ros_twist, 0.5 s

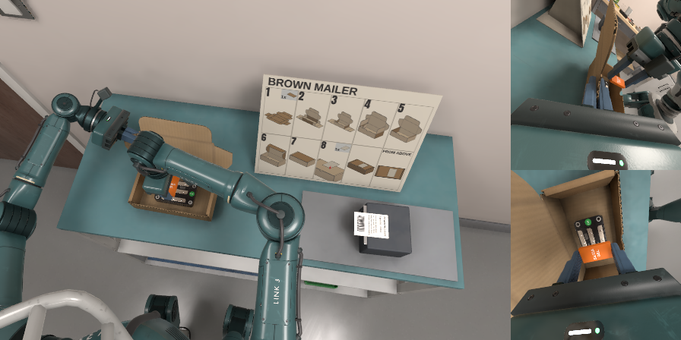R 464 64 102, 0 0 -100, -100 4 0, 54. L 561 144 127, -17 -93 -33, -93 4 38, 2. Base. Camera 194 -191 938, 38 5 -93, 14 -99 0

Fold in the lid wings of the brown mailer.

right_twist: {linear: {x: 0.000, y: 0.004, z: 0.000}, angular: {x: 0.00, y: 0.00, z: 0.00}}
right_gripper: {position: 0.047}
left_twist: {linear: {x: 0.000, y: 0.000, z: 0.000}, angular: {x: 0.00, y: 0.00, z: 0.00}}
left_gripper: {position: 0.000}
cmd_vel: {linear: {x: 0.000, y: 0.000}, angular: {z: 0.000}}
